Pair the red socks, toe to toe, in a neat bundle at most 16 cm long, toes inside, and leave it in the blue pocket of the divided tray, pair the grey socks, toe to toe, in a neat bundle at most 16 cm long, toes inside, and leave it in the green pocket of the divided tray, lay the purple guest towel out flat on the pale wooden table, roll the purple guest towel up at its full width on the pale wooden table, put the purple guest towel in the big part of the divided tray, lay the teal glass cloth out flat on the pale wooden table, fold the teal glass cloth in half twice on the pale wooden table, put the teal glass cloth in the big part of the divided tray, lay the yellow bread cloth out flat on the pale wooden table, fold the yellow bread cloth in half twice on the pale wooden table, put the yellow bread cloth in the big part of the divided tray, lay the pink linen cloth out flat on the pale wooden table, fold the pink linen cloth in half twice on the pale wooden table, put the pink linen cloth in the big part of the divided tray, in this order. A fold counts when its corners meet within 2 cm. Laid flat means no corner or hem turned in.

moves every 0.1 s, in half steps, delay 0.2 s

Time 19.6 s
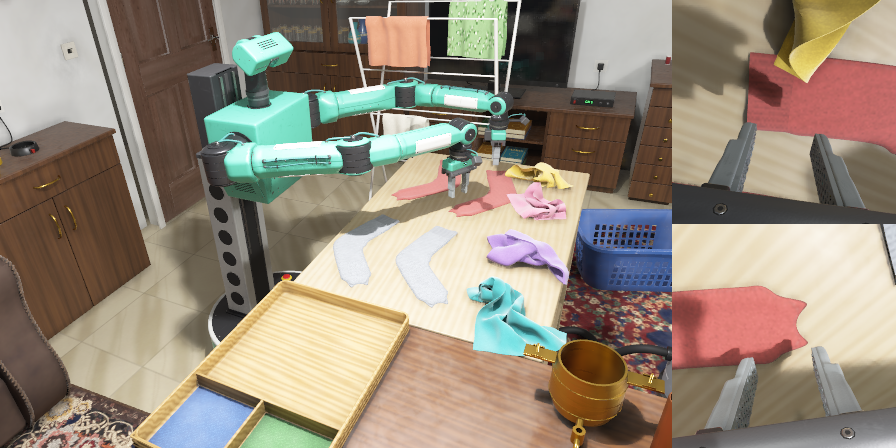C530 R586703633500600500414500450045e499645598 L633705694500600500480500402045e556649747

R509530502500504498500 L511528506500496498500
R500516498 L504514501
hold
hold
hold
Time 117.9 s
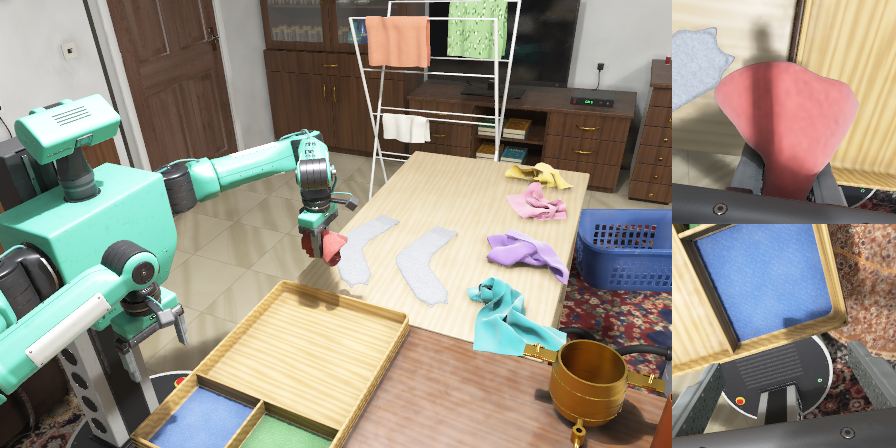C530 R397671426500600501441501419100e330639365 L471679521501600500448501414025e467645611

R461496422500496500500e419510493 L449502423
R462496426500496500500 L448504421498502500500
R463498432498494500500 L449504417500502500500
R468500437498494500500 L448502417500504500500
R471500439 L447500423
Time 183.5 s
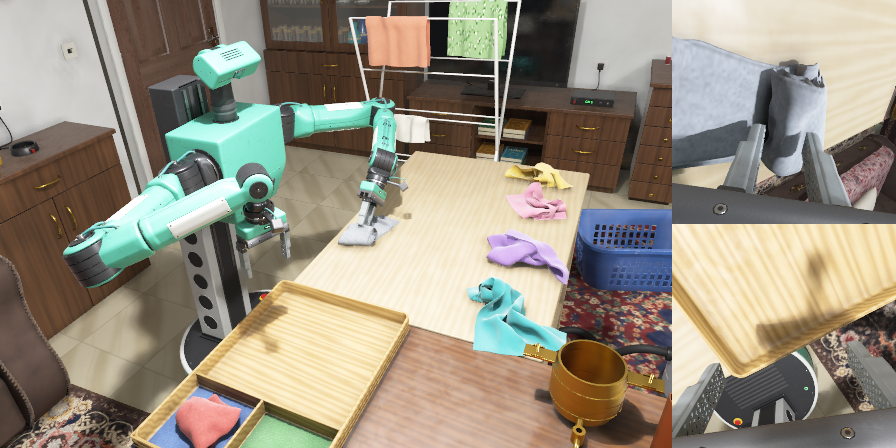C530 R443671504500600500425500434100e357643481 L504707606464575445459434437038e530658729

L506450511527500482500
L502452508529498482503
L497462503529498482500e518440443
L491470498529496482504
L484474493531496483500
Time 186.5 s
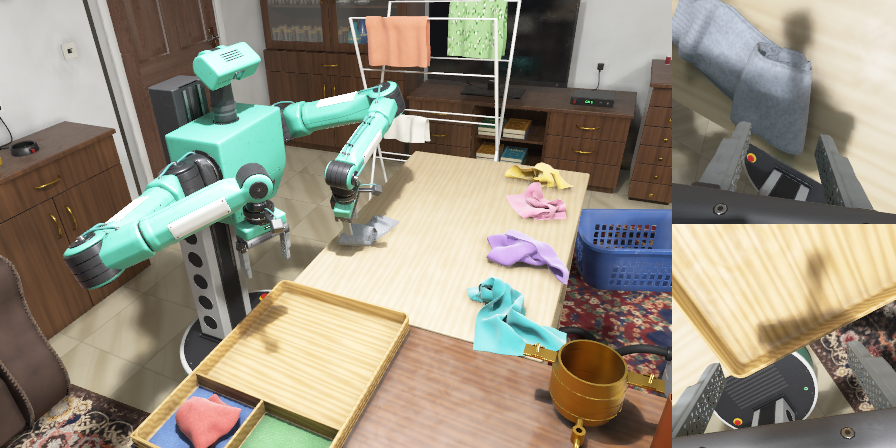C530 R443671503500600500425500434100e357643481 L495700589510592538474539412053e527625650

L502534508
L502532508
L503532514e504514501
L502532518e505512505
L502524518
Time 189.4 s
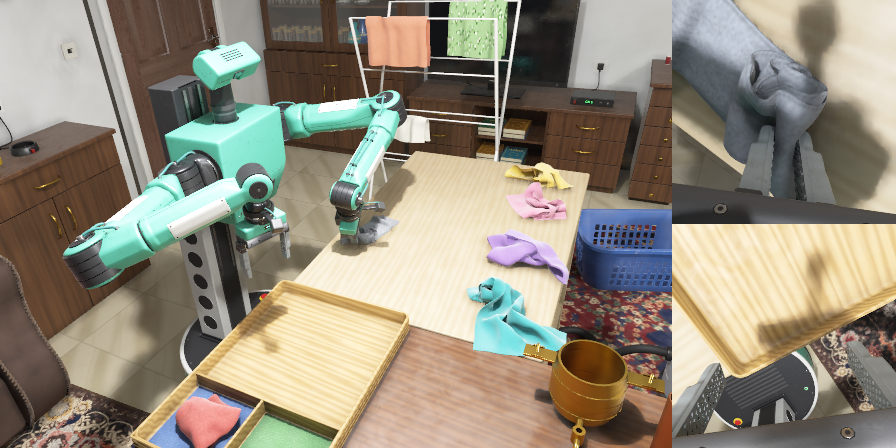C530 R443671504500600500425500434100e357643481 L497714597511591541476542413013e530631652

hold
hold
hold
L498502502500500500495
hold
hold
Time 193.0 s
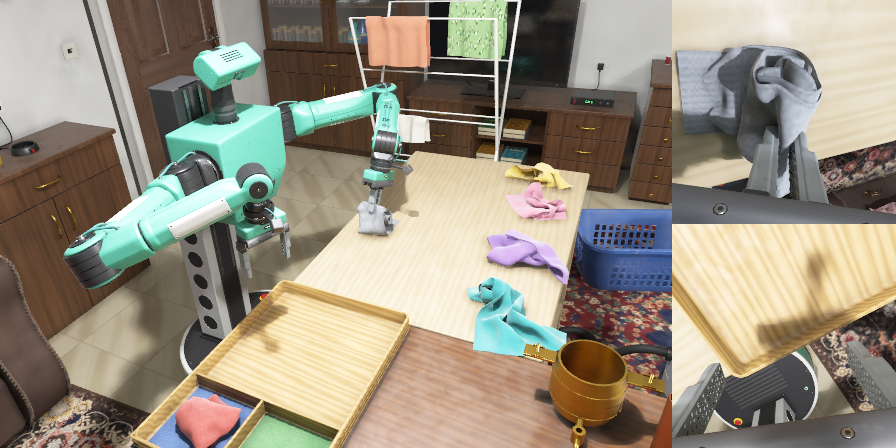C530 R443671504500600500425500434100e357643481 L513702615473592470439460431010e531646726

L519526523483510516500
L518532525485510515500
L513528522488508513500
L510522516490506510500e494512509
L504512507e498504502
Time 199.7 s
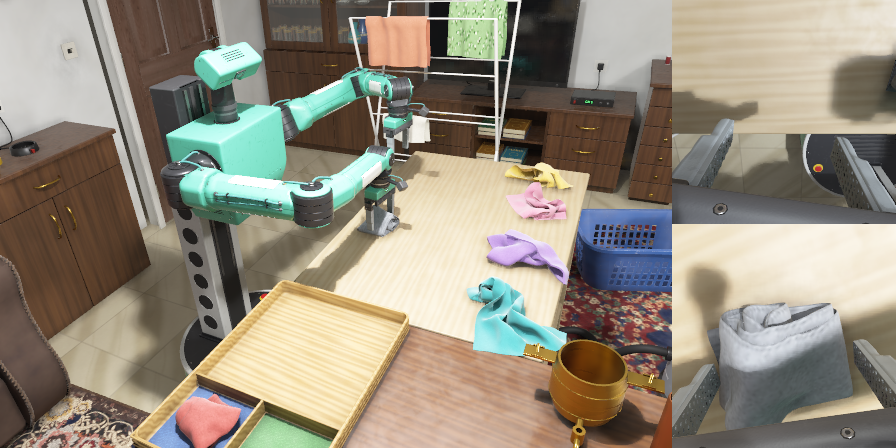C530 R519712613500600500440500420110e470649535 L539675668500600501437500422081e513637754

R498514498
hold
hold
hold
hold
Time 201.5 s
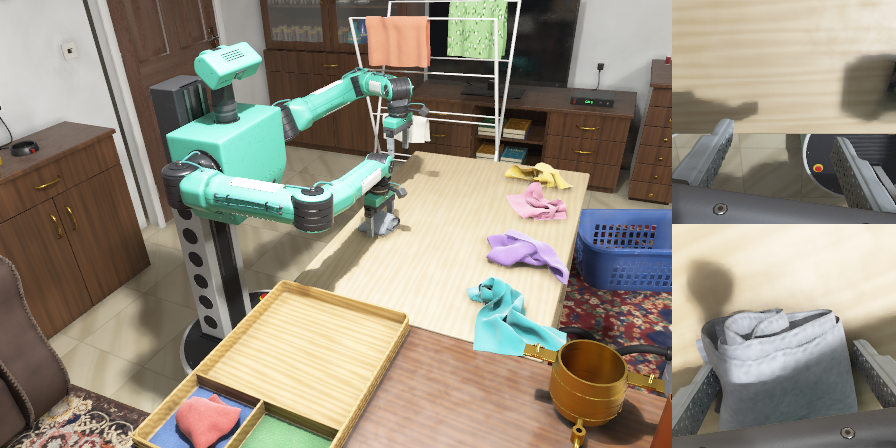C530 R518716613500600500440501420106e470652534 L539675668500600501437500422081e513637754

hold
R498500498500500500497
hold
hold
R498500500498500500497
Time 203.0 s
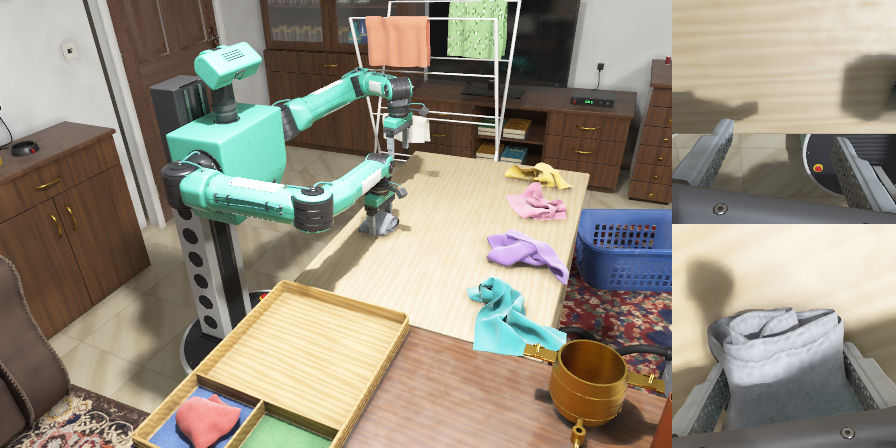C530 R518716613500600501440501420085e470652534 L539675668500600501437500422081e513637754

hold
R498500498498500500497
hold
R498500498500500500497
R498500498500500500500
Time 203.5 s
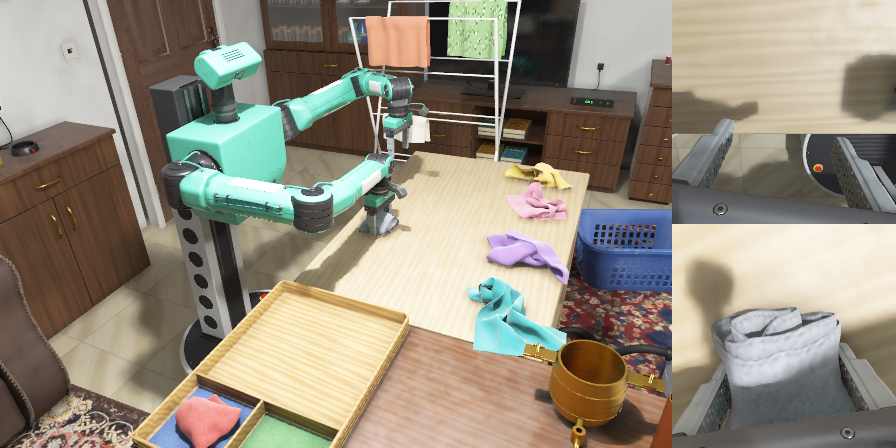C530 R518716613500600500440500420080e470652535 L539675668500600501437500422081e513637754

R498500498500500500497
hold
R498500498498500500497
hold
R498500498500500500497
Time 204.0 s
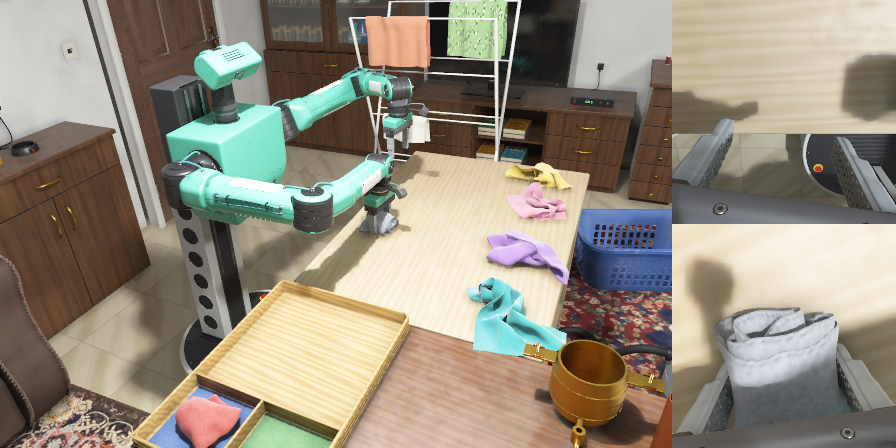C530 R518716613500600501440501420071e470652534 L539675668500600501437500422081e513637754

hold
R498502498500500500497
R498500498
R496500499498500500497
hold
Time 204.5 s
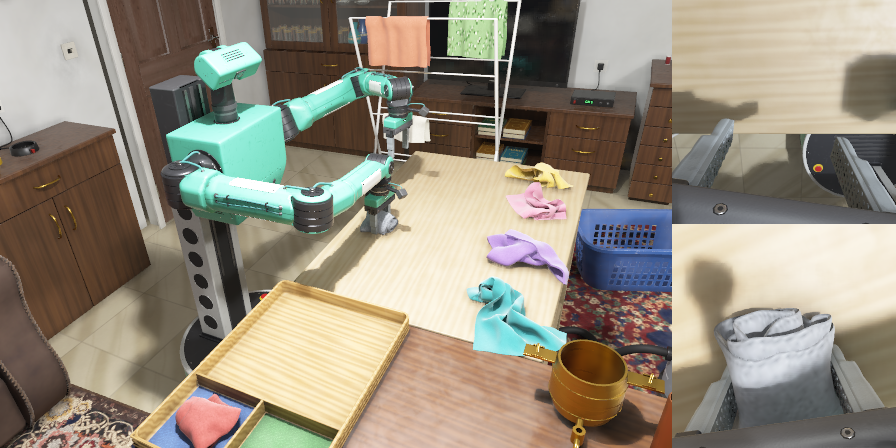C530 R518716613500600501440501420065e470652534 L539675668500600501437500422081e513637754

R498500498498500500497
hold
R498500498500500500497
hold
R498500498500500500497
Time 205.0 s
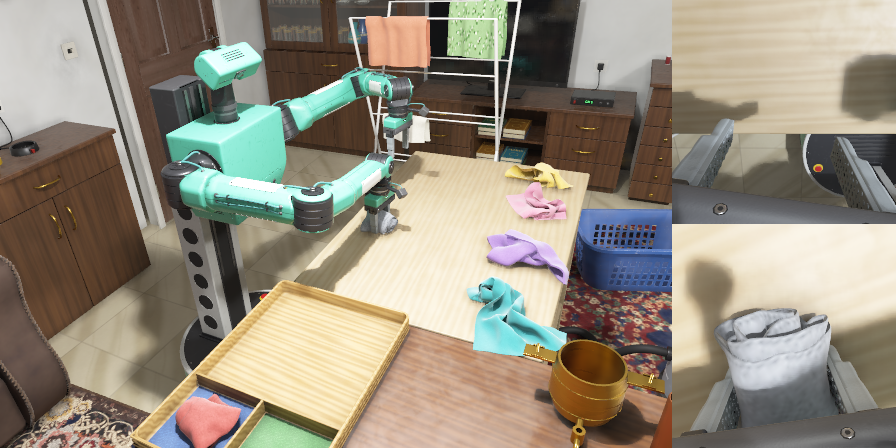C530 R518716613500600501440500420057e470652534 L539675668500600501437500422081e513637754

hold
R498500500500500500497
hold
R498500498498500500497
R498500498498500500490
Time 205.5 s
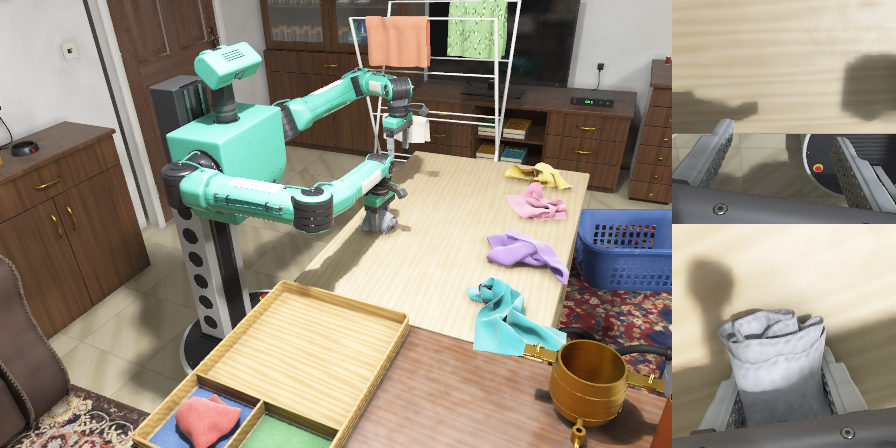C530 R518716613500600501440501420051e470652534 L539675668500600501437500422081e513637754

R498500498500500500497
hold
R496500499500500500497
hold
R498500500500500498497
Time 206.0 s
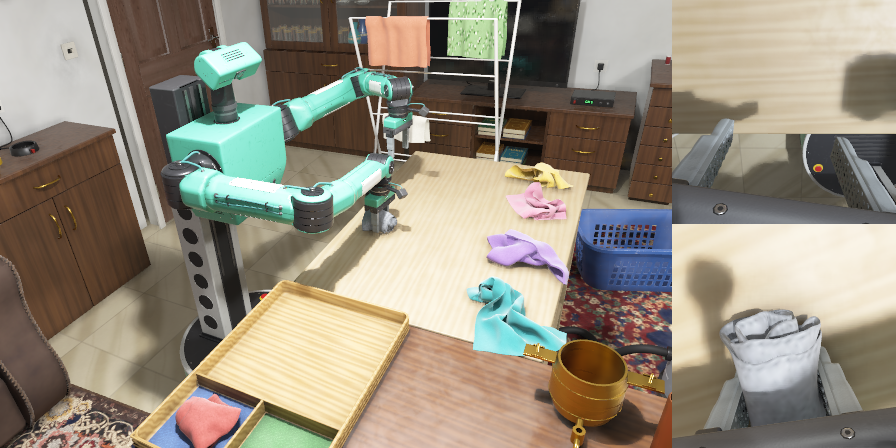C530 R518716613500600501440501420043e470652534 L539675668500600501437500422081e513637754

hold
R498500498500500500497
hold
R498502498498500500497
R498500498
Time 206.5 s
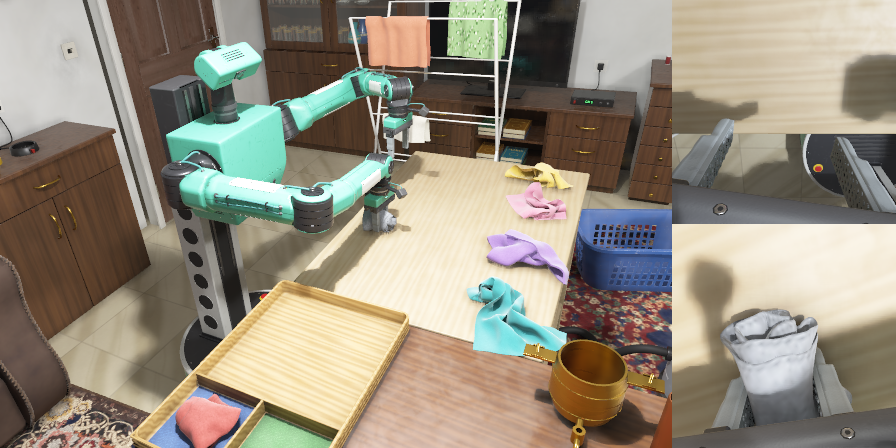C530 R518716613500600501440501420038e470652534 L539675668500600501437500422081e513637754

hold
R498500498500500500497
hold
hold
hold
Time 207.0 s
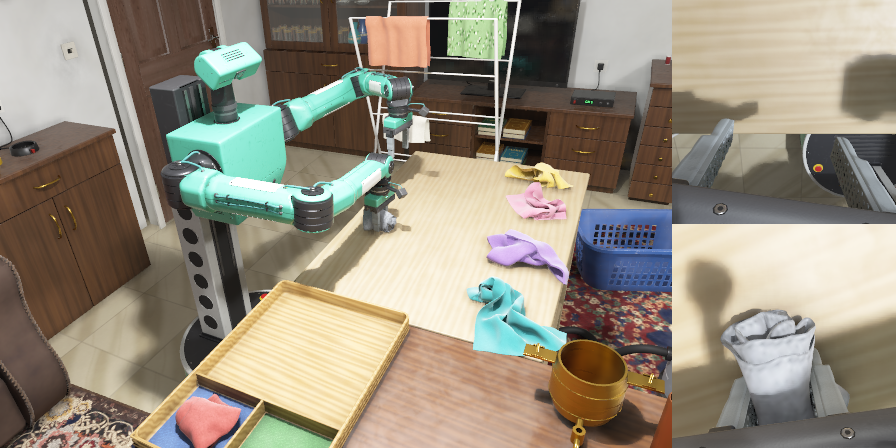C530 R518716613500600500440500420033e470652535 L539675668500600501437500422081e513637754

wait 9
R498490498
R496478499
R496466499500500500497
R497456497500500500496
R497452495
R494452493
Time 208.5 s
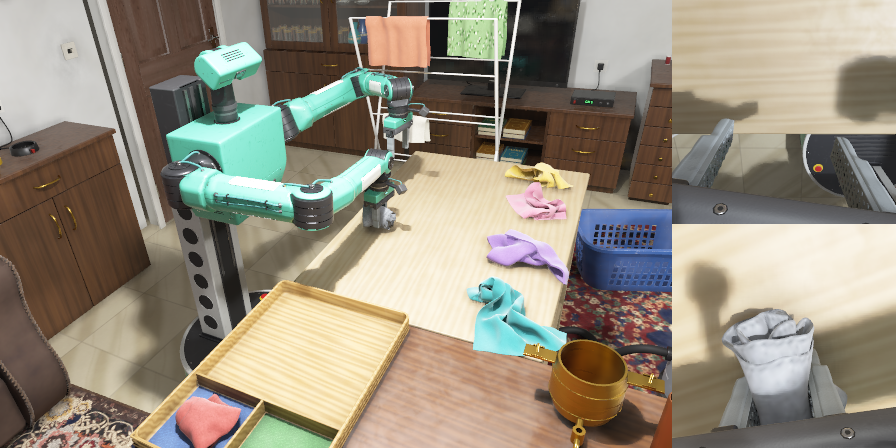C530 R518710613500600500440500420030e469648534 L539675668500600501437500422081e513637754

R494452489500506500500
R490454482500510500500
R487456468500514500500
R482456455500516500500
R476456434500518500500
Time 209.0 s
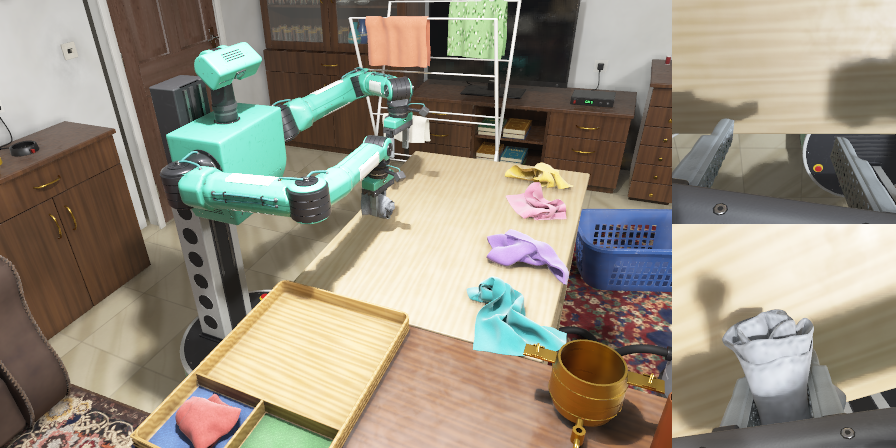C530 R516698609500600500436500424030e467642530 L539675668500600501437500422081e513637754

R466458417500518500500
R460458406500518500500
R458458399500518500497
R457460397500518500496
R458466399500518500500
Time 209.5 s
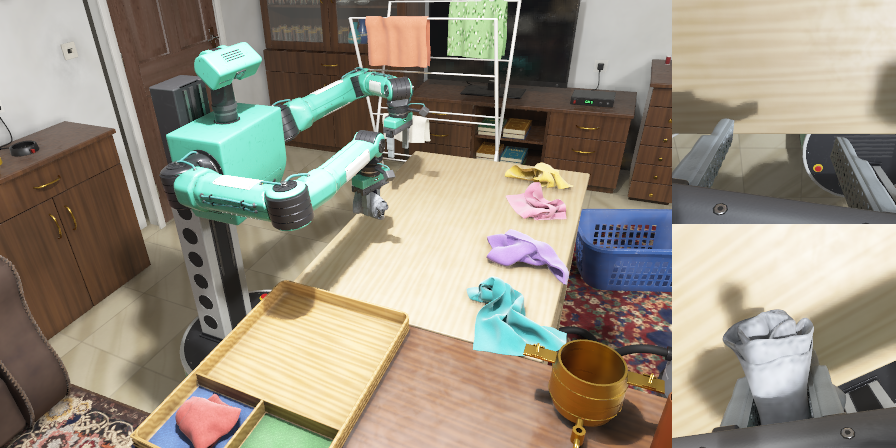C530 R508688588501600500424501435028e454637512 L539675668500600501437500422081e513637754

R462474398498518500500
R464482399498518502500e426492442
R467492401500520502500
R465500405500522500500
R463500406500522500500
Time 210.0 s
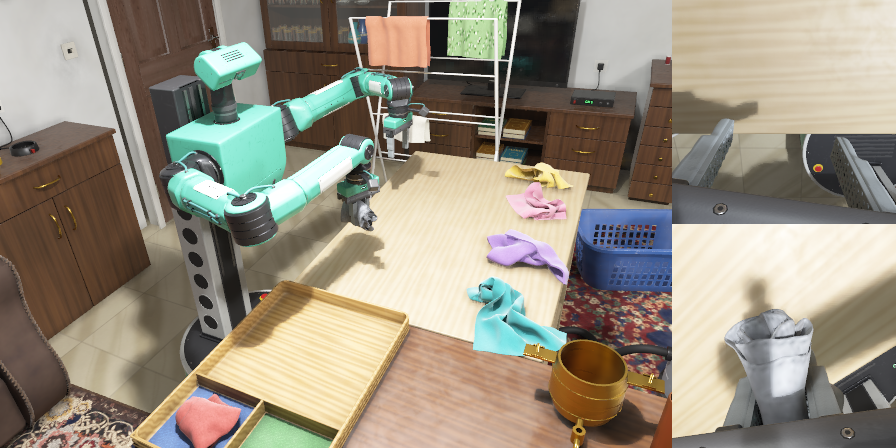C530 R499682562500600500414500448027e434635495 L539675668500600501437500422081e513637754

R461498404498522500500
R464498399498522500500
R467502395500524500500e421508466
R465500393500524500500e420506470
R461498392500524500500e419506474
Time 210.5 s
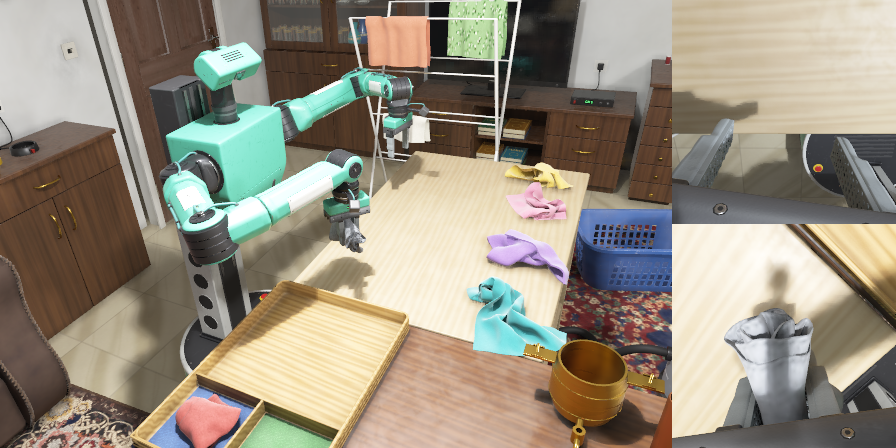C530 R490682536500600500406500466026e413638485 L539675668500600501437500422081e513637754

R459500392500522500500e422510480
R462500389500522500500e425510483
R464498391498522500500e438508489
R468494390498524500500e445506491
R464494391498524500500e445506493
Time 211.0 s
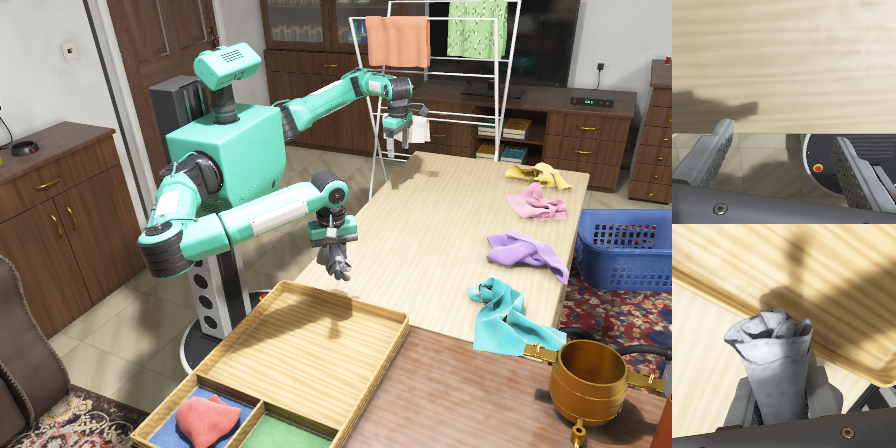C530 R480682508501600500401501486026e393640479 L539674668500600501437501422081e513637754

R460494390500524500500e446506495
R460496390500522500500
R462496389498522500500
R463496393498522500500
R464496397498522500500
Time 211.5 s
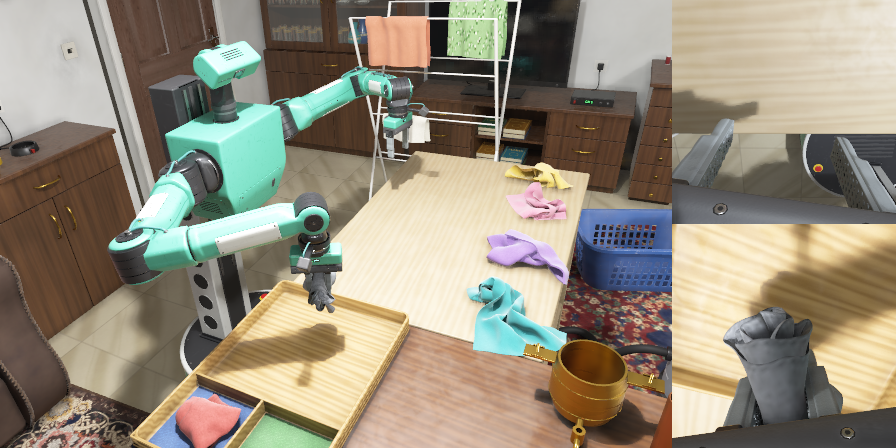C530 R471682479500600500400500507026e379641478 L539675668500600501437501422081e513636754

R468496398500524500500
R473496402500524500500
R471500404498522500500
R467502405498522500500
R466500407498524498500e504494499
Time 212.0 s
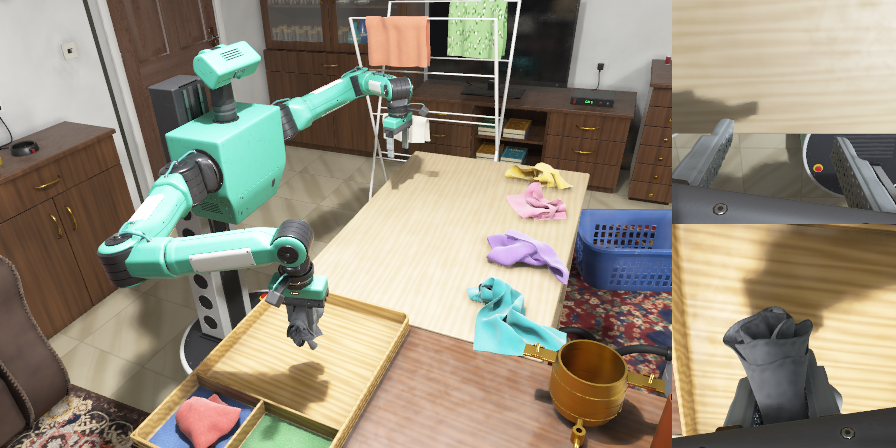C530 R463682453500600500404500527026e375643478 L539675667500600501437501422081e513636754

R469498413498522498500
R475496420498520500500
R479498423498518500500
R483506430498514500500
R482514434498512500500
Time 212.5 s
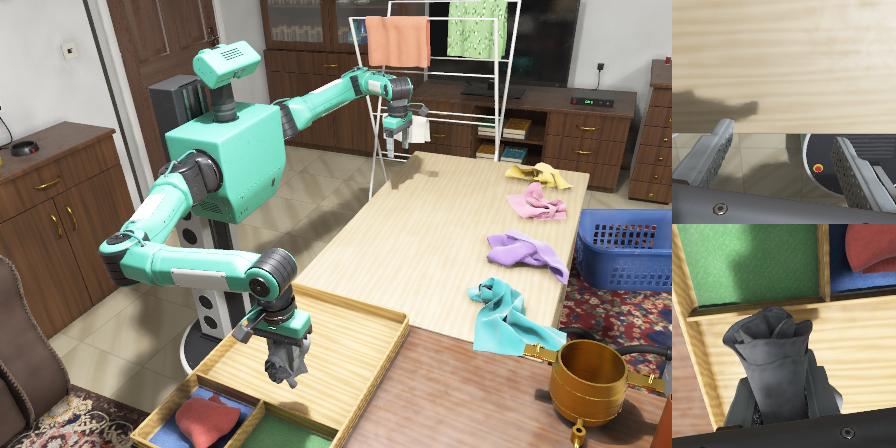C530 R455682430500600500410500545026e378642478 L539675667500600501437501422081e513636754

R485522438498510500500
R487528441498508500500
R488532443500508500500
R488532445500508498500
R491526457498508498500
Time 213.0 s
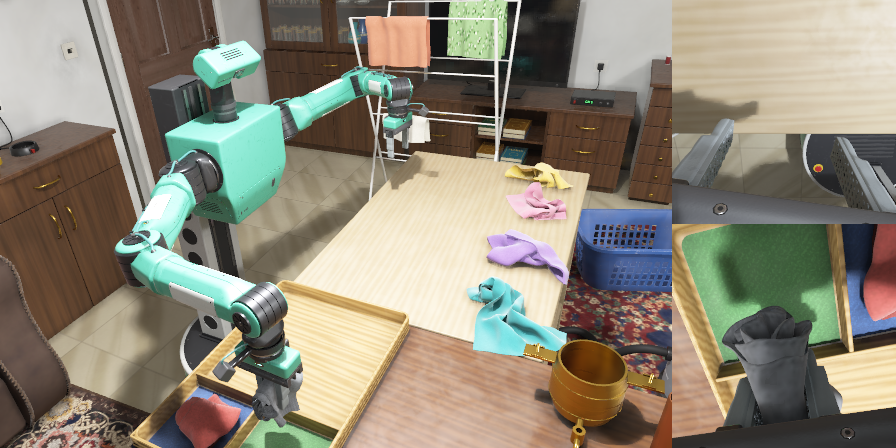C530 R451688413500600500415499552026e386643478 L539675667500600501437501422081e513636754

R494520473 L498498502
R497508488498502500500
hold
hold
hold
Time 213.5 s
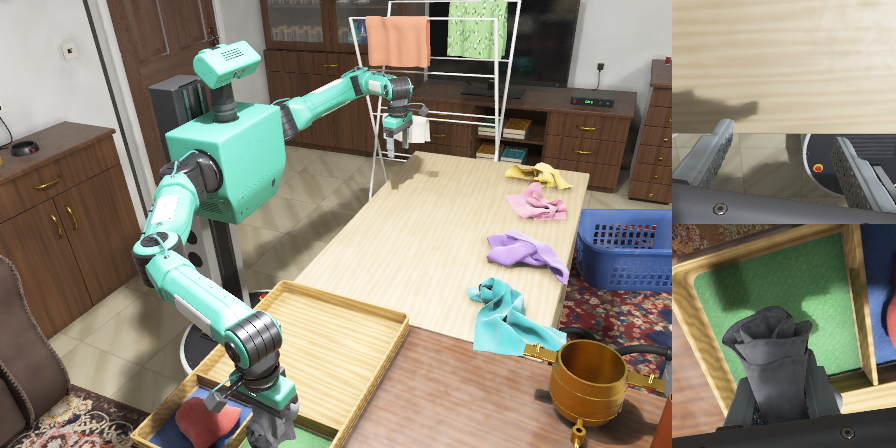C530 R450693406500600500417500555026e392644479 L539674667500600501437501422081e512636754

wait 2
R501498504
R501496506
hold
R499496504
hold
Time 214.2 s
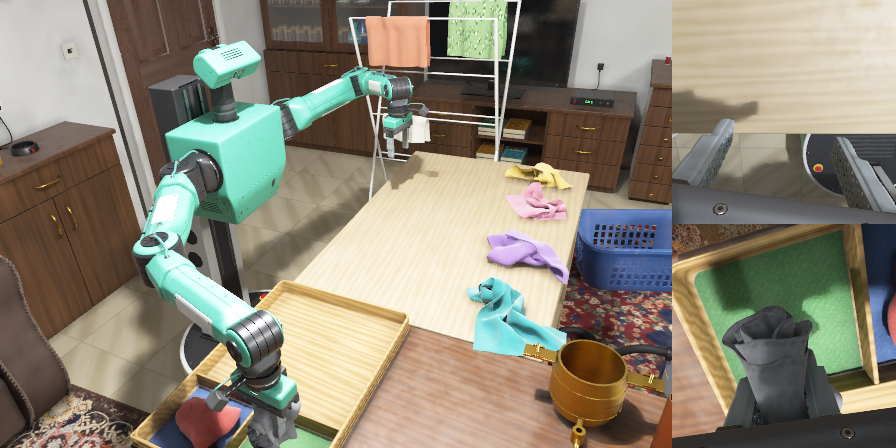C530 R450693406500600500417500555026e392644479 L539674667500600501437501422081e512636754

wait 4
R498510502e508516500 Le503510495
R498526502
R496544499
R498548498
R498550498
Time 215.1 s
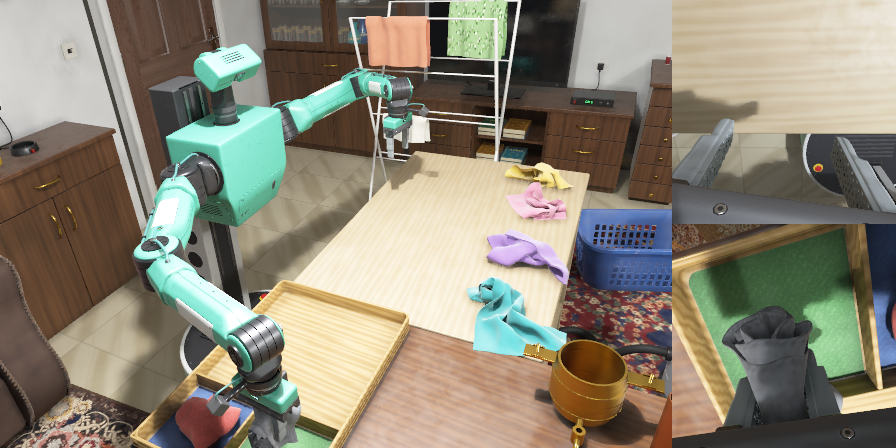C530 R450698406500600500417500555026e392648479 L539674667500600501437501422081e513638754

R500546500
R502538500
R502532500
R500526502
R499522504
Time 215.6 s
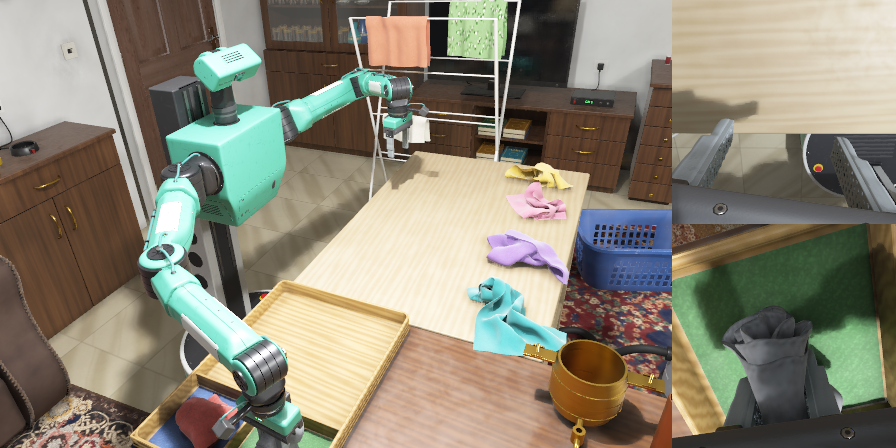C530 R451710406500600500417500555026e393653479 L539674667500600501437501422081e513638754

R497516505
R497510503
R498504502
hold
hold
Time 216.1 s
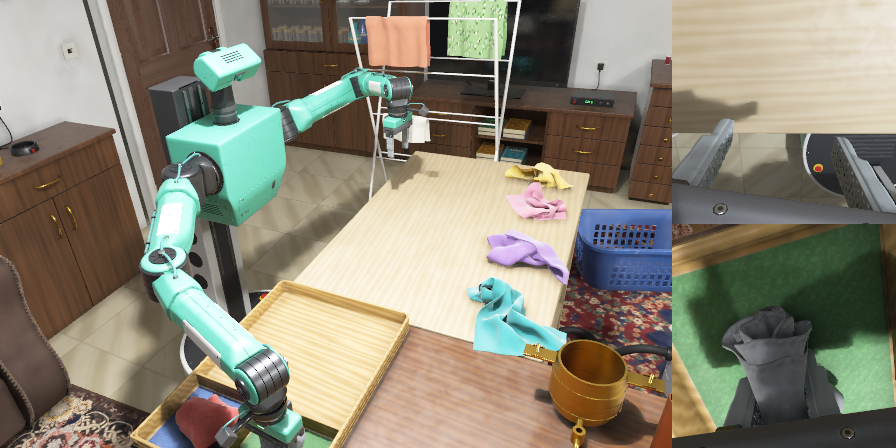C530 R451714406500600500417500555026e393654479 L539674668500600501437501422081e513638754

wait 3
R498502502500500500517
R497502505500500500540
R497502505500500500540
R498498502500500500530
hold
hold
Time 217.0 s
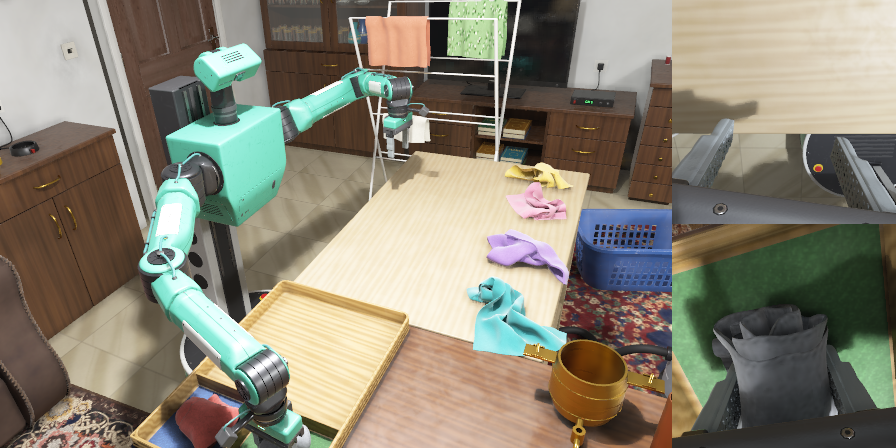C530 R450715406500600500417500555066e392655479 L539674667500600501437501422081e513638754

hold
R498498502500500500523
R499494504
R499484504500500500503
R500462502
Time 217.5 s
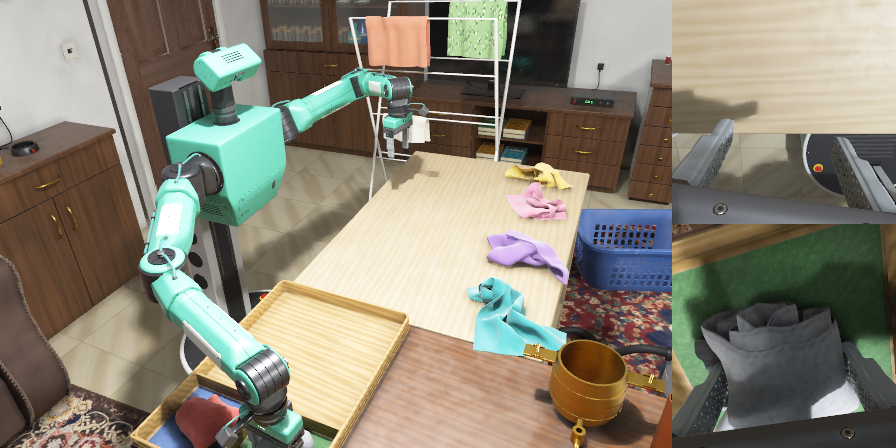C530 R451715406500600500417500555101e392655479 L539674667500600501437501422081e513638754

R500440502
R500422502
R498414502
R500414508500494500500
R499416516500486500505
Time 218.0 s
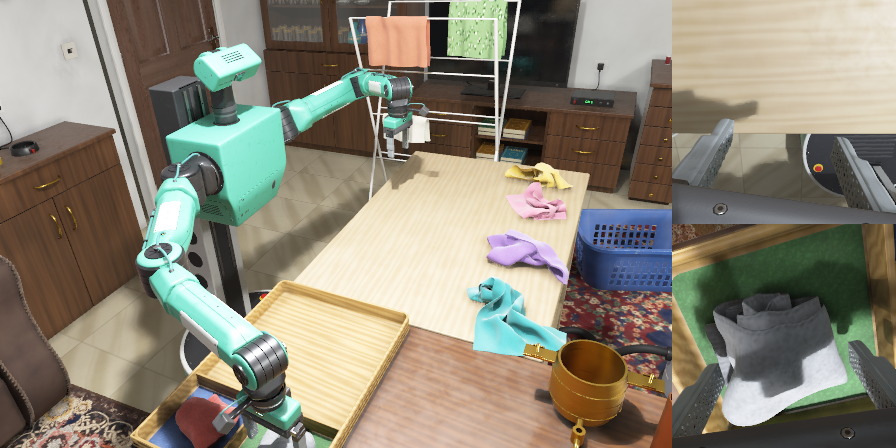C530 R451702406500600500417500555102e392649479 L539674667500600501437501422081e513638754

R498418529500480500500
R499418543500478500500
R502418557502478500500
R508418566502480500500
R507432562500484500500
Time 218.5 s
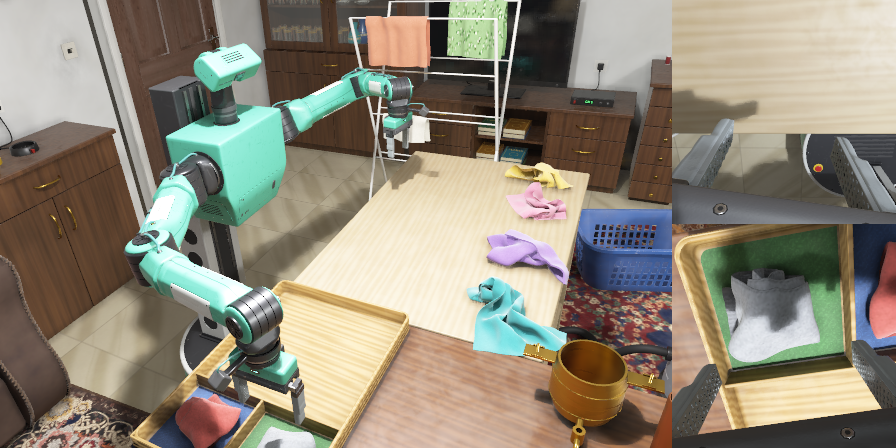C530 R451681413500600500410500543107e386641479 L539674667500600501437501422081e513638754

R502450549500488500500
R500472527
hold
R501498504
hold
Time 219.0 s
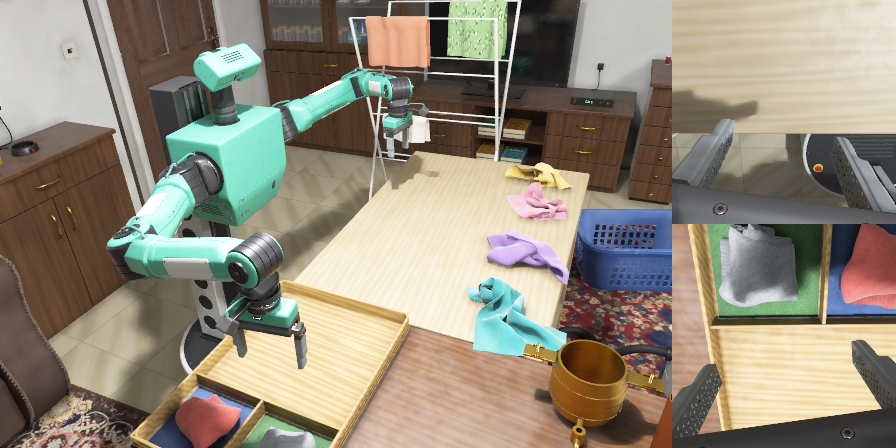C530 R452667424500600500405500533107e381639479 L539674668500600501437501422081e513638754

R499498506500498500496 L498498500500500500503
R507494521500492500500 L502496498498500498500
R519492543500486500494e498494500 L509494492498500498495
R535488570498478500500 L514492487498500498500
R544488589496472499497 L518490480498500498500
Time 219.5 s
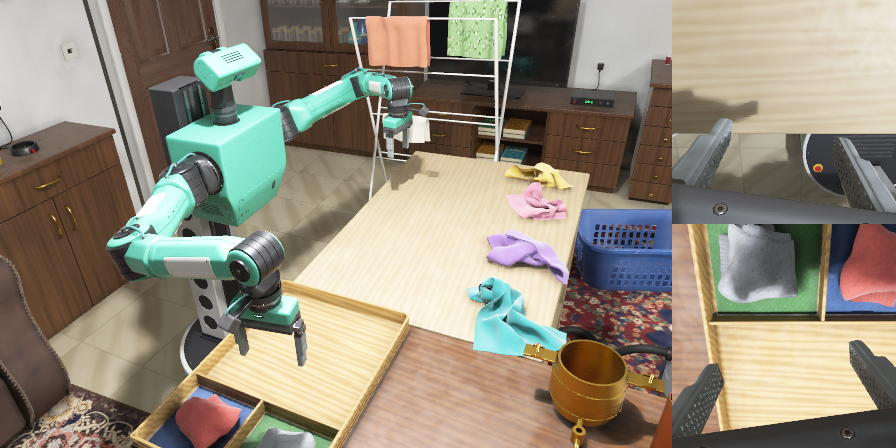C530 R454667427500600500404500529100e381638479 L540674667501600500437500422084e513637754

R548488600496468499500 L520490477497500497500
R549486604498468498497 L524490477497500497497
R550488602498468500500 L524490477497500497507
R550492600498468500496 L526488476
R551492597498466500500e533490503 L524486477497500497500
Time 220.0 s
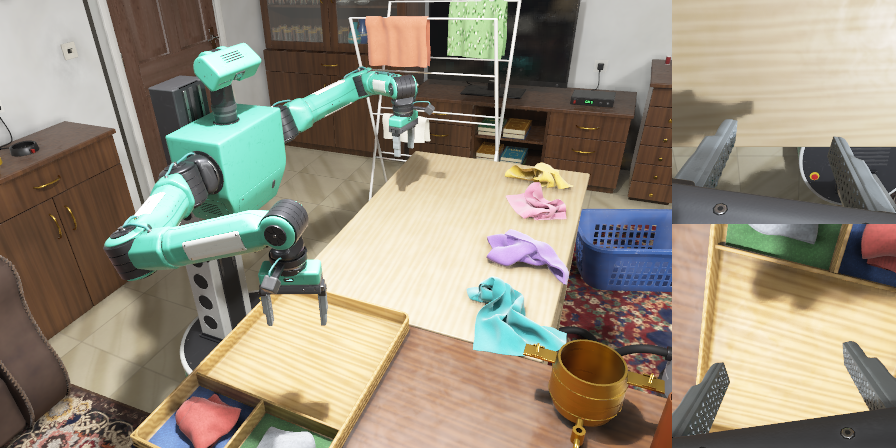C530 R466664450501600497400501504094e381638479 L545672661502600498437500422075e517635748

R553492595498468498497e540486504 L523484475497500497497
R551490597498468498500 L525486472497500497500
R550490598498468498497 L526490470497500497500
R553492595498466500500 L526492470497500497500
R554494589498468500496 L529490471497500497500
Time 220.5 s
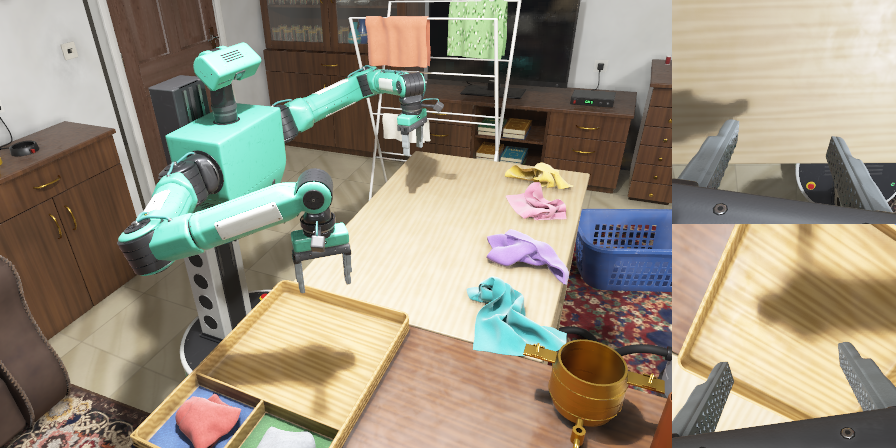C530 R480663475502600494403501475084e391636480 L552669654505600496437500422072e521633742

R550496590498468498500 L529490471497500497500
R546496592498468498500e557486517 L529492471497500497503
R549494596498472498500 L528492467497500497500e515490466
R555494597497476497500 L530492467497500497495
R561496595497478497500 L530490467497502495500
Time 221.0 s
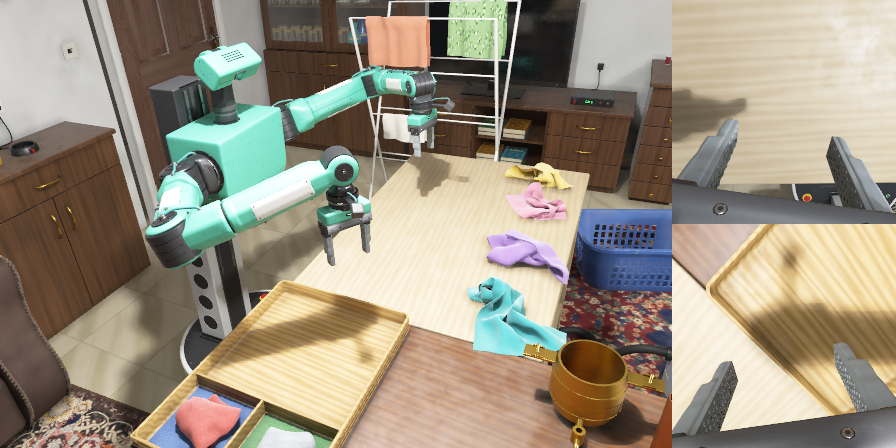C530 R493662499504600493415500448080e406633483 L560667646507600494437500422075e525632734

R564500591497478497496 L528492467497502495500
R569498585497478497500 L531490465
R574496580497478495500 L532490460497500497500
R578496577497478495500 L534492458497502495500
R579498575497478497500 L534494458497502495500
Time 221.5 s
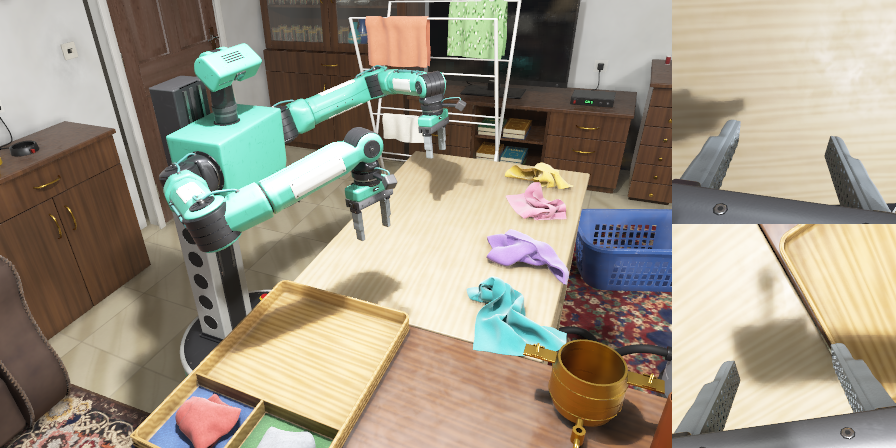C530 R511661522508599491427500432076e426630492 L568665637510599492436500423070e529629725

R582500577497476497500 L534492458497502497500e515492454
R584502578497476495496 L536490456497502497500e512490452
R586500576497478495500 L537490455497500495500e511492448
R587500571497478495500 L537492455497500495500
R586498569497478495500 L537490453495502495500
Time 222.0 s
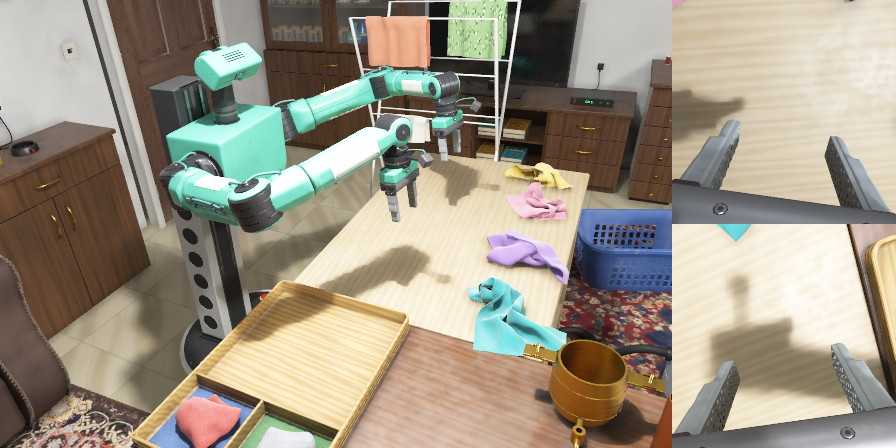C530 R533662542514599491442500418072e447628507 L578664626513599489435500424070e533628713

R581496571499478494500 L535492454
R567496557499482496500 L530494461497500497500
R551496536497486497503 L522494471499500496500
R526496515 L509494486
R507496505500498498495 L501496494
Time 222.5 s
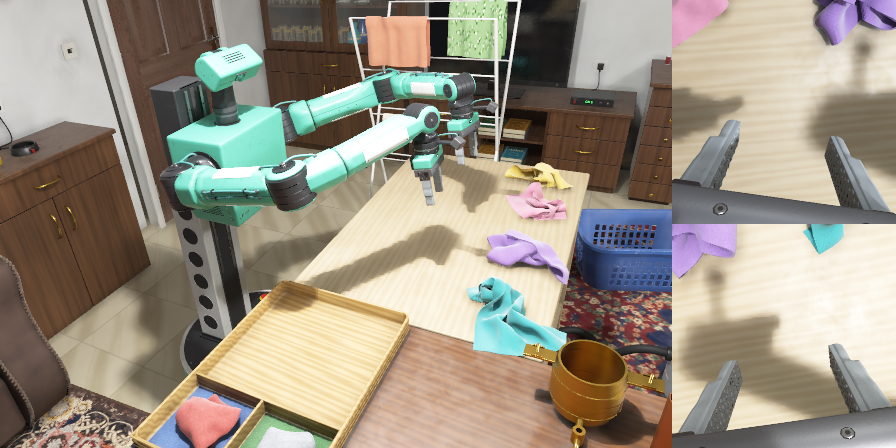C530 R554662559517598492458500409073e462628526 L588663615515598486435500424070e535627701

hold
R496498499
hold
hold
hold
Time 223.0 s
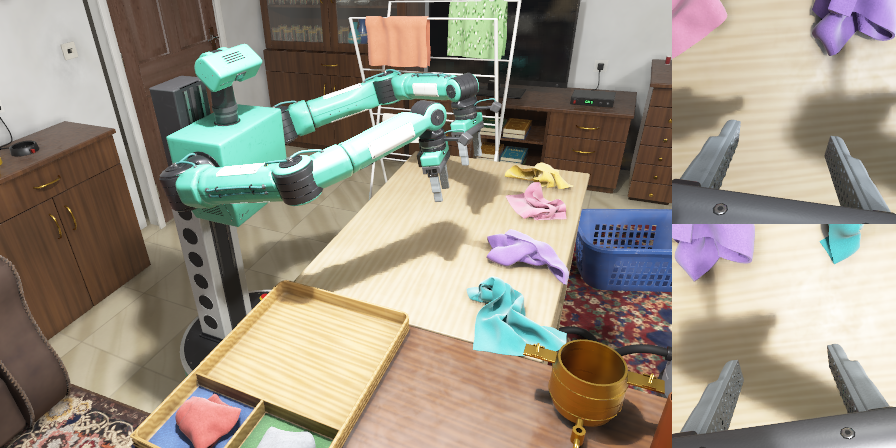C530 R556661560519598491460499408070e463627528 L589662614516598486434500424070e535627700

hold
hold
R495498497
R495498495
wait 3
B502501499
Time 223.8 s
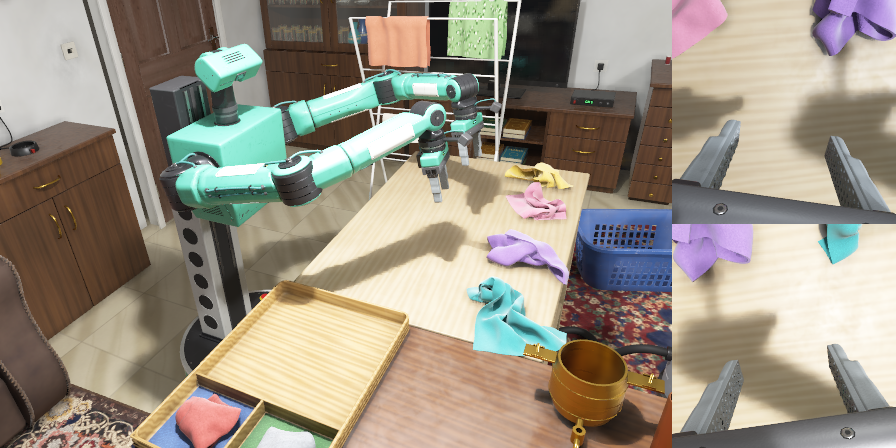C530 R556661559519598491460500408070e462628527 L589662614516598486434500424070e535627700

B510507498
B520513496
B525516494
B519512495
hold
hold
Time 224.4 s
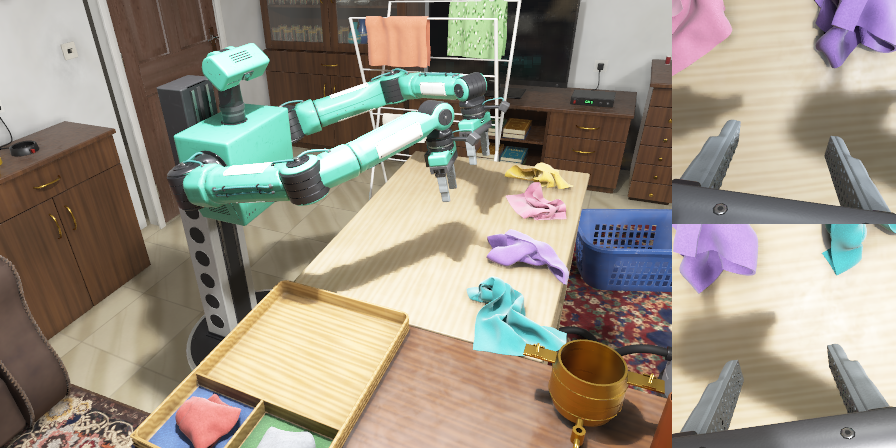C530 R565662558518598491459499409070e471628527 L598663612516598486434500425070e546627699

R484488499
hold
hold
hold
hold
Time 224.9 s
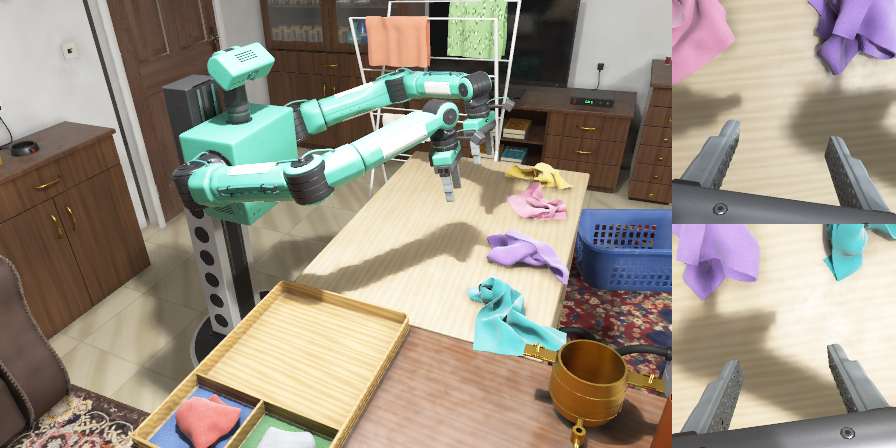C530 R564661558519598491459500409070e471628527 L598662611516598486433500425070e546627699

hold
hold
hold
R484500491 L511510485500498498497
R466498485 L524522468497496497490
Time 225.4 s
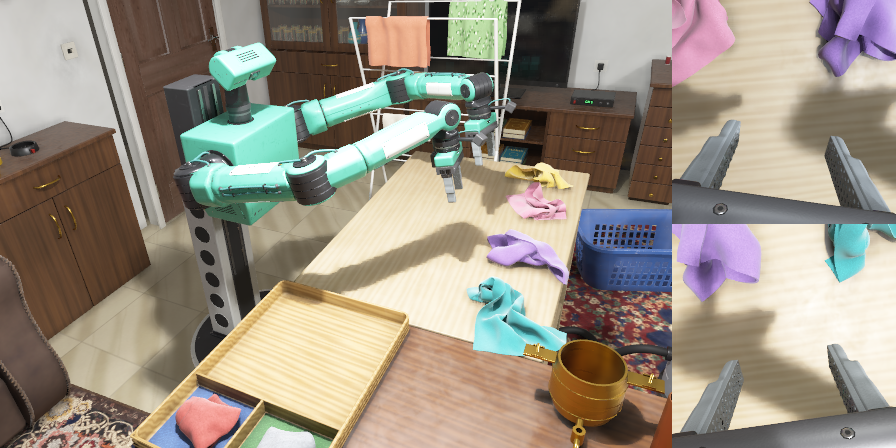C530 R565661558518598491458500409070e471628527 L598662612516598486433500425070e546627699

R448498476 L538538447496492493494
R437500473502500502500 L545548435494490491495
R433502471 L549556434494488491500
R435500471 L548556439494488491490e503528426
R437498475500498502500 L545554443494488489500e499526431
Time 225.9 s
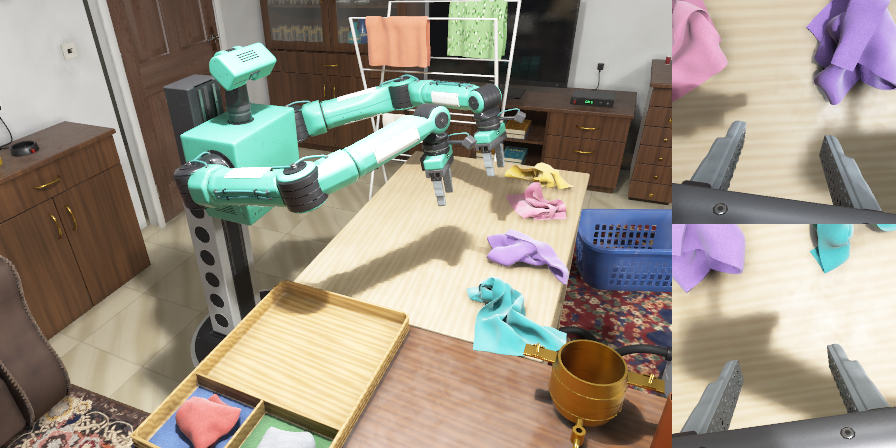C530 R554662553518598492459500409070e462628515 L607671600521596484438500422055e548633686

R440496476 L540550448494488489494
R446496477501498504500 L535548454494488489500
R452496476 L530548457494490489494
R454498477502500502500 L529546463494490489500
R455500479502500502500 L528546467494490491500
